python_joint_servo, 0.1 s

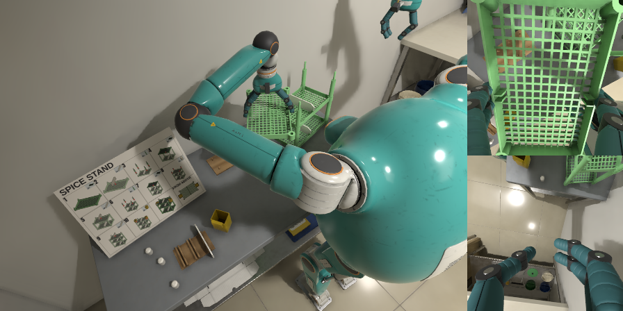R joints 88 102 -59 99 110 -106 8, 362 -458 377, 0 0 -100, 97 24 0, 26, tips 0 -22 145, 12 21 146, -12 21 146. L joints 94 51 -60 108 -78 101 -46, 393 95 294, -1 -1 -100, -58 -81 1, 126, tips 0 78 143, 12 -78 144, -12 -78 144. Torso joints 487. Base. Camera -174 498 883, 60 -26 -76, -52 -85 -12
right.servo_j([1.534, 1.788, -1.033, 1.729, 1.920, -1.854, 0.144])
right.gripper.move(0.026)
right.move_thumb(0.000, -0.022, 0.145)
right.move_index(0.012, 0.021, 0.146)
right.move_middle(-0.012, 0.021, 0.146)
left.servo_j([1.639, 0.886, -1.041, 1.893, -1.368, 1.763, -0.802])
left.gripper.move(0.126)
left.move_thumb(0.000, 0.078, 0.143)
left.move_index(0.012, -0.078, 0.144)
left.move_middle(-0.012, -0.078, 0.144)
torso.move(0.487)
base.move(0.000, 0.000, 0.000)

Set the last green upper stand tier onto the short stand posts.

right.servo_j([1.535, 1.790, -1.032, 1.730, 1.922, -1.854, 0.143])
right.move_index(0.012, 0.021, 0.147)
left.servo_j([1.773, 0.767, -1.117, 1.722, -1.330, 1.748, -0.977])
left.gripper.move(0.124)
left.move_thumb(0.000, 0.043, 0.151)
left.move_index(0.012, -0.048, 0.152)
left.move_middle(-0.012, -0.051, 0.152)
